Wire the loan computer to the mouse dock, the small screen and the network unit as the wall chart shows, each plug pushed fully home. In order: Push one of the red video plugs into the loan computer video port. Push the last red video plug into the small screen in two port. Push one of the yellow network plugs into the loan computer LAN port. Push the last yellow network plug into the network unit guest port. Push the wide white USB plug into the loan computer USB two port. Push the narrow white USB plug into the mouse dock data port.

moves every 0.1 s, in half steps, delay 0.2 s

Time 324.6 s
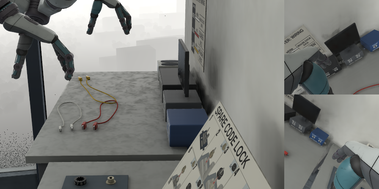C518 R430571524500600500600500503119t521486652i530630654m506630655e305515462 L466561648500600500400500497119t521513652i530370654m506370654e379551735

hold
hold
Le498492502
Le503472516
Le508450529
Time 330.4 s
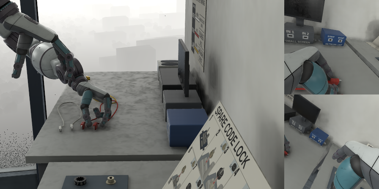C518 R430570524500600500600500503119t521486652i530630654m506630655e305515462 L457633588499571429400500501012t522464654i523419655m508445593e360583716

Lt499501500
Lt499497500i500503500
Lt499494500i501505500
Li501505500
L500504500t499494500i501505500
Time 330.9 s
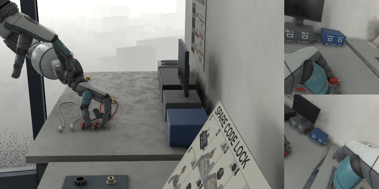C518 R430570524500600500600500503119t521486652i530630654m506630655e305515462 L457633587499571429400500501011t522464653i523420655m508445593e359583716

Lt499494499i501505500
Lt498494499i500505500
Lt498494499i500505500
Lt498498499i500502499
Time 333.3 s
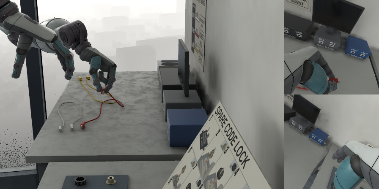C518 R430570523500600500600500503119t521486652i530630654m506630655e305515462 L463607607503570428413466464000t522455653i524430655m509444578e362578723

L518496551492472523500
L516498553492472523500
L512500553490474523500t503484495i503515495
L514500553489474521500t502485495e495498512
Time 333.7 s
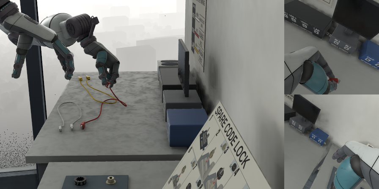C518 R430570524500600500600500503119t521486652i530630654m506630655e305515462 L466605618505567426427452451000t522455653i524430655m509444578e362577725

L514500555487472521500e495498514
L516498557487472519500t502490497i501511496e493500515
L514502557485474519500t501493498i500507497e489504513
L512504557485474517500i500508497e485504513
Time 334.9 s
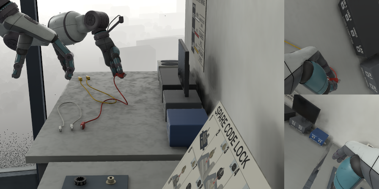C518 R430570523500600500600500503119t521486652i530630654m506630655e305515462 L476606656532544416493413451000t523455653i524429655m509444578e353581733

L512522553478474508500t502485495i502515495e473514508
L514522551477474508500t502484495i502516494e474514506
L516522549476472506500e476516500
L519528543476472506500t502485495
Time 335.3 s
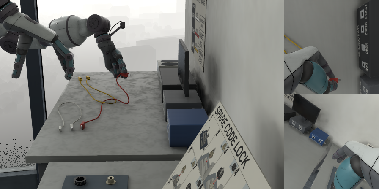C518 R430570524500600500600500503119t521486652i530630654m506630655e305515462 L479610667546533418508406467000t523455653i524429655m509444578e347584734

L529532538478472504500t502484494i503516494
L544544531478474502500
L558554524482478501500
L567552511488486501500t502484495
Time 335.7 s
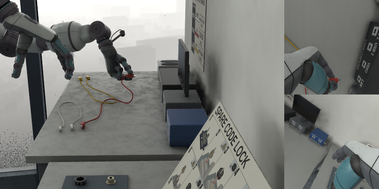C518 R430570524500600500600500503119t521486652i530630654m506630655e305515462 L484615677562521424517402487000t523455653i524430655m509444578e343588732

L566538503496492500500
L560522500
L546510499
L524502498
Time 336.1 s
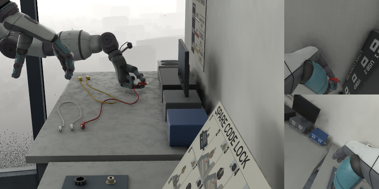C518 R430570524500600500600500503119t521486652i530630654m506630655e305515462 L498625681569514429519402499000t523455653i525430655m509444578e351587723

L506500500
Lt502487496i502513496
Lt502492498i501507498
L502500502t502491497i501509497
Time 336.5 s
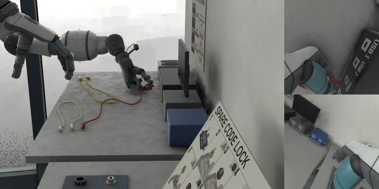C518 R430570523500600500600500503119t521486652i530630654m506630655e305515462 L504626681570514430519402499000t523455653i525429655m509444578e357583720

L510502503t501489497i501512496
L516502503
L516502505500500502500t501488496
L514502505
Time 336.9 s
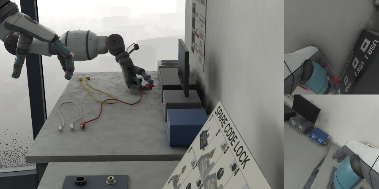C518 R430570524500600500600500503119t521486652i530630654m506630655e305515462 L505626681570515430519402498000t524455653i525429655m509444578e358583720

L512498503
L508500501502500500500
hold
hold
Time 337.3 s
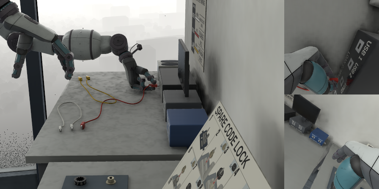C518 R430570524500600500600500503119t521486652i530630654m506630655e305515462 L508627682570515430520402499000t523455653i524429655m509444578e362580718

L502500498
L506502496
L508502497
L506500500
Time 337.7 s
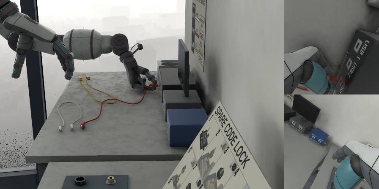C518 R430570524500600500600500503119t521486652i530630654m506630655e305515462 L509627682570515430520402498000t523455653i524429655m509444578e362580718

L506500502
L508500501t502486496i502515495
Lt503483494i503518493
L506500500t503480494i504521492
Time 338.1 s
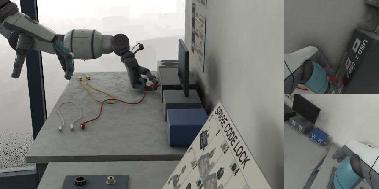C518 R430570524500600500600500503119t521486652i530630654m506630655e305515462 L510627682570516430520402498000t523455653i524429655m509444578e364579717

Lt503478492i504524490
Lt504475491i505526489
Lt504474490i505527488
L508498497
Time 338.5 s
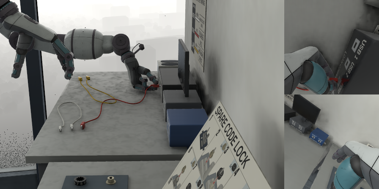C518 R430570524500600500600500503119t521486652i530630654m506630655e305515462 L511627682570516430520402498000t522454653i524429655m509444578e364579717

L512498497
L516498495
L520496497
L520496497
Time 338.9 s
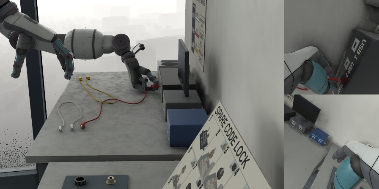C518 R430570524500600500600500503119t521486652i530630654m506630655e305515462 L511627682570516430520402498000t522453653i526429655m509444578e365578717

L520496495
L518496495
L518496495t503475490
hold
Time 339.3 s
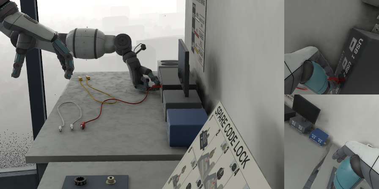C518 R430570524500600500600500503119t521486652i530630654m506630655e305515462 L513627682569516430520402498000t522453652i526428655m509444578e366577716

hold
hold
hold
L508498499t503482493i502522491
L504498502t501494498i500508498
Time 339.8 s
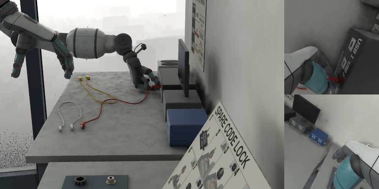C518 R430570524500600500600500503119t521486652i530630654m506630655e305515462 L513627682570516430520402498000t520451652i526428655m509444578e367576716

L504498502t500501500i501500500
L502498500i501500500
L500498500t501501500i501500500
L500498500t501501500i500500499
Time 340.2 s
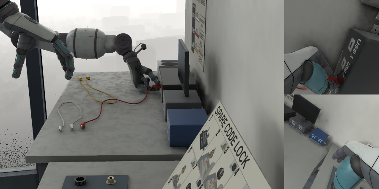C518 R430570523500600500600500503119t521486652i530630654m506630655e305515462 L513627682570516430520402498000t519453652i525425656m509444578e367577716

L500498502t501503500i501499499
Lt501508500i500495499m500501504
Lt501510501i498493499m500502509
Lt501509501m500501510
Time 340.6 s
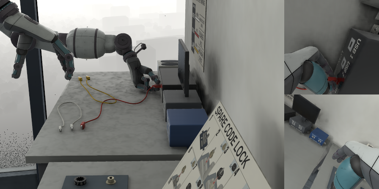C518 R430570523500600500600500503119t521486652i530630654m506630655e305515462 L513627682570516430520402498001t520455652i525423655m509444578e366577716

L496498504i498499500m500501509
L484496523t503504501m500500506
L469486544500502500500t502502501i499502501m500500503e467514545
L452460550504506500500t501499500i500502500m500499502e455514563
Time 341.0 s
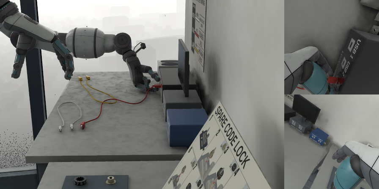C518 R430570523500600500600500503119t521486652i530630654m506630655e305515462 L512626683570516430520402498011t521464653i523419655m509446590e366577717

L439436541508512499500t499498500
L441434520516520497500t499498500
L450448500522526496500m500500501
L461460483522528496500
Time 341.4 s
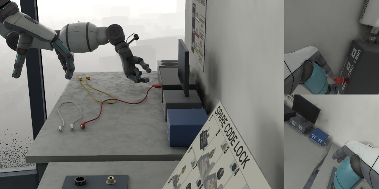C518 R430570524500600500600500503119t521486652i530630654m506630655e305515462 L501617693566519427519402491010t522463653i523421655m509445592e357580729

L470468472522530494500
L473474464523530492500
L475474460523528492500
L475476456522528492500
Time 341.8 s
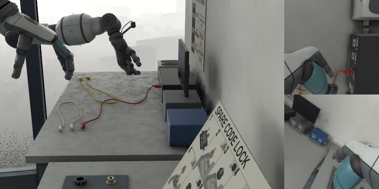C518 R430570523500600500600500503119t521486652i530630654m506630655e305515462 L492609688551531420512405471009t521463653i523421655m509445593e353578736

L477480454521528490500
L476488452521528488500
L474492452519528489500
L474492452519528487500e503494508
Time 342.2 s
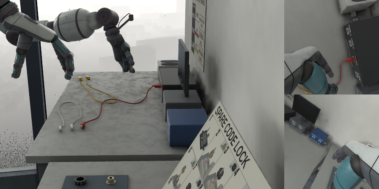C518 R430570524500600500600500503119t521486652i530630654m506630655e305515462 L486605680539540417500410456009t521463653i523421655m509445593e354576738

L476492452519526487500e503492508
L477494454519526485500
L476494452517528485500
L476498452517528483500
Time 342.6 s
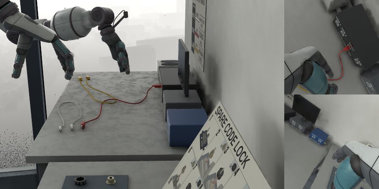C518 R430570524500600500600500503119t521486652i530630654m506630655e305515462 L481604669526550418481419445009t521463653i523421655m509445593e355575740

L476498450515526483500
L474498448515526483500
L474498448513526481500
L474500450513526479500
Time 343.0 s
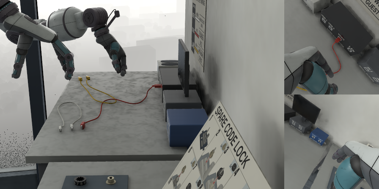C518 R430570524500600500600500503119t521486652i530630654m506630655e305515462 L474604657516559421457432441009t521463653i523421655m509445593e355575740

L474504450513526479500
L474502452511526479500e494502506
L474502452509528479500
L474502452508528477500
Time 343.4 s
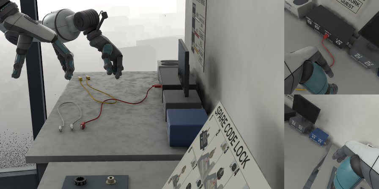C518 R430570524500600500600500503119t521486652i530630654m506630655e305515462 L468604646510565425436446445009t521463653i523421655m509445593e353576739

L472502452506526477500
L471506454506526477500
L471506454504526476500
L473506454502526476500
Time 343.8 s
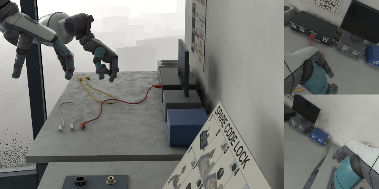C518 R430570524500600500600500503119t521486652i530630654m506630655e305515462 L462605636506569428418462457009t521463653i523421655m509445593e352577740

L471508454502526476500e488504507
L473510456500526476500
L475514456500526476500
L474520450498526476500
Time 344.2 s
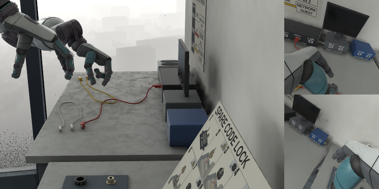C518 R430570524500600500600500503119t521486652i530630654m506630655e305515462 L457606627504571429407477472009t521463653i523421655m509445593e349579740

L474524446498526478500
L474536448497520482500
L478546451497512488500
L485552463
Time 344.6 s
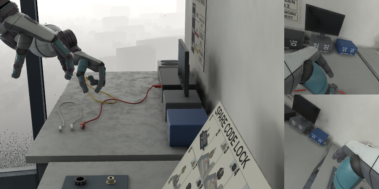C518 R430570524500600500600500503119t521486652i530630654m506630655e305515462 L451610616503570429401495491009t521463653i523421655m509445593e347581739

L498546478
L501528492e497506492
L500510498
hold
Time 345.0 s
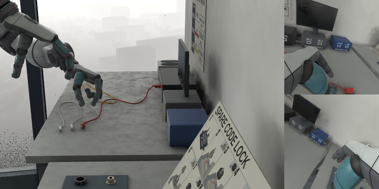C518 R430570523500600500600500503119t521486652i530630654m506630655e305515462 L448621608502569428400500497009t521463653i523421655m509445593e345586734

hold
L496510478500502500500
L497520456
L494528444502502500500
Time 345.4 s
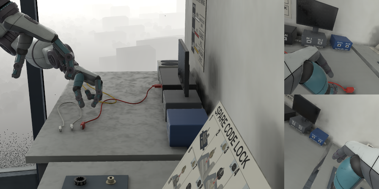C518 R430570524500600500600500503119t521486652i530630654m506630655e305515462 L448622607502569428400500497009t521463653i523421655m509445593e345586734

L492528442504502500500
L494532450
L497532462502502500500
L498530474
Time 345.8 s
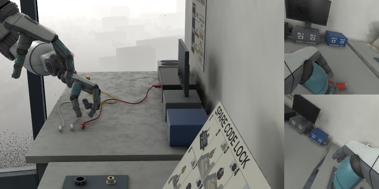C518 R430570523500600500600500503119t521486652i530630654m506630655e305515462 L446628595501570429400500499009t521463653i523421655m509445593e346590724

L499524482e499506482
L497516490e497504492
Le498502498
Lt498501500
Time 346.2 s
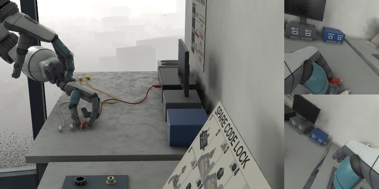C518 R430570524500600500600500503119t521486652i530630654m506630655e305515462 L446633590500571429400500500008t523462653i523421655m509445593e346592718

hold
Lt498500500i500501500
Lt498497500i500504500
hold
Lt498496500i501505500
Lt498496500i501505500
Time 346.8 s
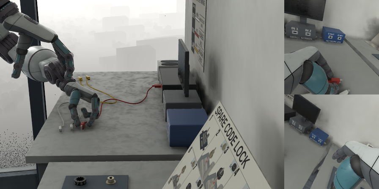C518 R430570524500600500600500503119t521486652i530630654m506630655e305515462 L446634590500570429400500500007t523461653i523422655m509445593e347592718

Lt498496500
Lt498495500i501505500
Lt497494499i500505500
L502502500t498496499i500503499
